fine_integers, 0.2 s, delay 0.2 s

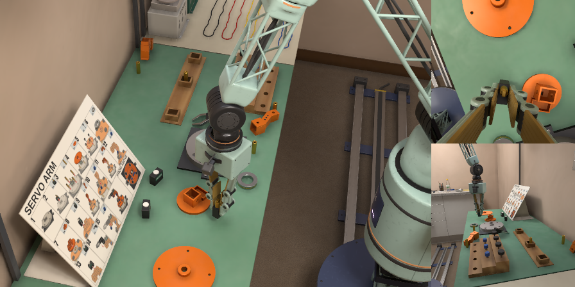R 579 217 68, -1 1 -100, 89 -45 -1, 19. Base. Camera 419 1253 1339, 12 -70 -71, -98 -21 4
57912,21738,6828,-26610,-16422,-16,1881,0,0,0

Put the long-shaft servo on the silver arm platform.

58720,19013,7081,-28854,-12359,28,923,3,-1,0
